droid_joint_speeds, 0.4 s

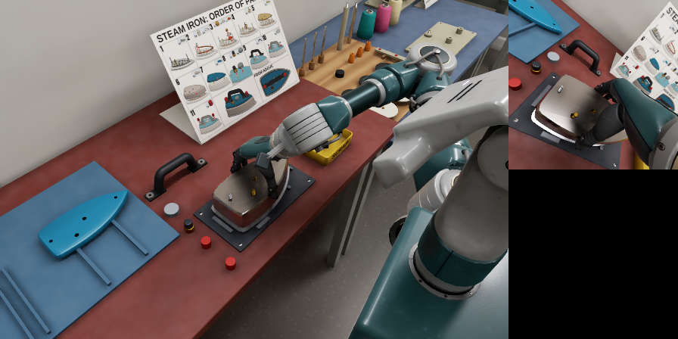R joints 104 68 -98 140 -119 80 -96, 430 -166 69, 0 6 -100, 99 -14 -1, 96, tips 15 -13 123, 20 106 124, 4 103 126, -13 100 122, -28 98 105. Torso joints 553. Base. Camera 113 308 707, 38 -57 -72, -83 -56 0

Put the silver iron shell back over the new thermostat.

[-0.04, -0.01, -0.02, 0.01, -0.05, -0.01, 0.03, 0.09, 0.000, 0.000, 0.000, 0.000, 0.000, 0.000, 0.000, 0.000, 0.000, 0.000, 0.000, 0.000, 0.000, 0.000, 0.000, 0.000, 0.000, 0.000, 0.000]
